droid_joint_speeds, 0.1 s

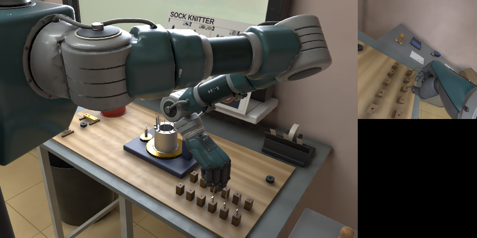R joints 94 44 -134 121 -105 96 9, 343 -265 101, -3 -9 -100, -30 -95 10, 6, tips 15 32 125, 15 62 125, 6 44 74, -10 40 66, -21 39 59. Torso joints 809. Base. Camera -275 -455 636, 79 38 -48, 45 -89 4

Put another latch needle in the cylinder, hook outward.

[-0.01, 0.00, -0.01, 0.00, -0.01, -0.01, 0.01, 0.95, -0.001, 0.029, 0.003, 0.000, -0.019, 0.000, 0.000, 0.000, 0.000, 0.000, 0.000, 0.000, 0.000, 0.000, 0.000, 0.000, 0.000, 0.000, 0.00]
